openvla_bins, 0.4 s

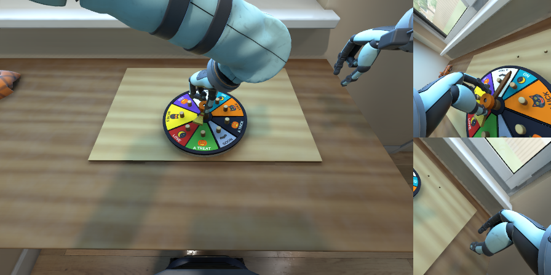R 292 -134 363, 0 54 84, 0 -84 54, 14, tips 13 21 105, 13 58 106, 5 37 62. L -5 -82 413, 0 55 84, 81 49 -32, 6, tips -1 -25 105, 26 -50 105, 6 -37 60. Base. Head 0 35. Camera 1155, 0 -54 -84

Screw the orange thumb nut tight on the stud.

128 128 128 128 128 128 43 128 128 128 128 128 128 128 128 128 128 128 128 128 128 128 55 134 135 128 122 120 128 128 128 128 128 128 128 128 128
